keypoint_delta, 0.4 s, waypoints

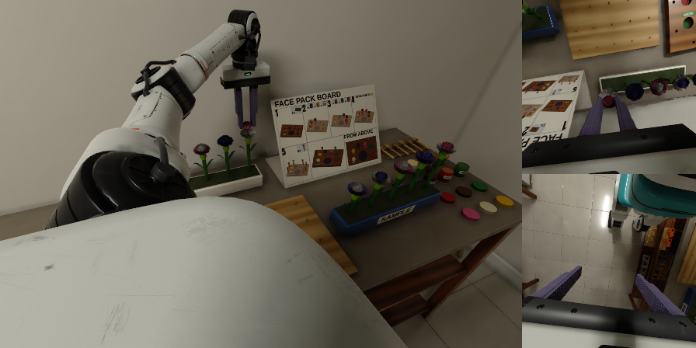R 305 229 -149, 0 100 0, -36 0 93, 128. L -43 365 698, 0 100 0, -94 0 -35, 27. Base. Head 69 39. Camera 602, 0 63 78, 100 0 0

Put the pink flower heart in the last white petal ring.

R500500500 L501502501527499509475499490 B500500500
